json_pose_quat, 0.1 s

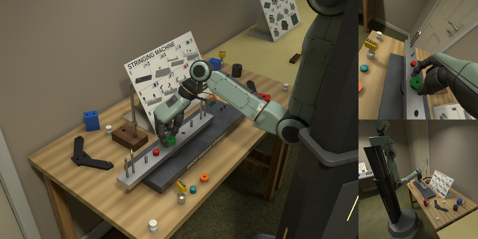R 316 336 104, 0 0 -100, -9 100 0, 6, tips -1 39 149, 40 77 151, 8 53 84, -13 50 75. Base. Camera -610 602 895, 77 -25 -59, -30 -95 1
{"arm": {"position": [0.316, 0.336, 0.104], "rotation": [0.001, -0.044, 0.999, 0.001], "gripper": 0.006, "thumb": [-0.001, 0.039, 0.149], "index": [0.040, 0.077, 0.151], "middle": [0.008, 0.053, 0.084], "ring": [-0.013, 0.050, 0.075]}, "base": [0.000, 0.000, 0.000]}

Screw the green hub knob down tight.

{"arm": {"position": [0.317, 0.336, 0.103], "gripper": 0.000, "thumb": [0.010, 0.041, 0.148], "index": [0.032, 0.072, 0.148], "ring": [-0.013, 0.050, 0.074]}}
